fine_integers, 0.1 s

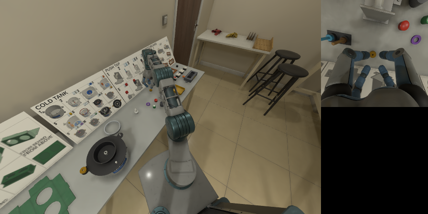R 731 -115 79, -1 1 -100, 7 100 1, 41, tips 0 -30 157, 31 0 158, 0 30 157, -30 0 157. Base. Camera 10 130 679, 58 -28 -77, -43 -90 0
73124,-11454,7867,-1062,-31289,-101,4142,0,-3019,15715,3092,0,15783,0,3023,15734,-3022,0,15745,0,0,0

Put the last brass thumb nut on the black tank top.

73774,-11760,6255,-1101,-31384,-38,4155,0,-2965,15704,3103,0,15779,0,3008,15669,-3084,0,15735,7,0,-2
